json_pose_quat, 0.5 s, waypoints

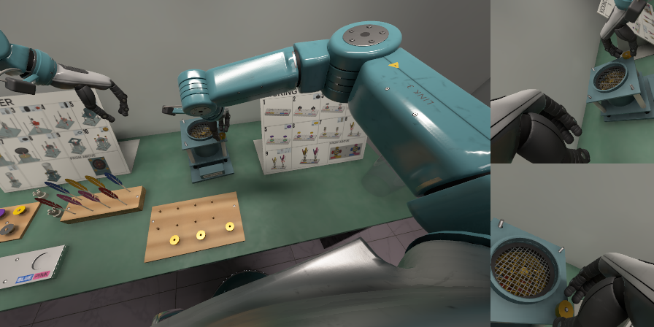R 568 -79 162, 0 0 -100, 83 -55 0, 31, tips 15 24 124, 21 70 125, 4 70 125. L 634 189 253, 0 0 -100, -59 80 0, 19, tips 15 -30 125, 21 -64 126, 4 -64 125. Base. Head -19 53. Camera 156 -24 531, 57 -20 -80, -33 -95 0
{"right": {"position": [0.568, -0.079, 0.162], "rotation": [0.002, 0.881, 0.474, 0.001], "gripper": 0.031, "thumb": [0.015, 0.024, 0.124], "index": [0.021, 0.070, 0.125], "middle": [0.004, 0.070, 0.125]}, "left": {"position": [0.634, 0.189, 0.253], "rotation": [0.000, -0.313, 0.950, 0.000], "gripper": 0.019, "thumb": [0.015, -0.030, 0.125], "index": [0.021, -0.064, 0.126], "middle": [0.004, -0.064, 0.125]}, "base": [0.000, 0.000, 0.000], "head": [-0.331, 0.921]}

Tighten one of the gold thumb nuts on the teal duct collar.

{"right": {"position": [0.566, -0.079, 0.162], "rotation": [0.001, 0.594, 0.805, 0.000]}, "left": {"position": [0.634, 0.189, 0.252], "rotation": [0.000, -0.312, 0.950, -0.001], "thumb": [0.015, -0.031, 0.124], "index": [0.021, -0.065, 0.126]}, "head": [-0.329, 0.921]}
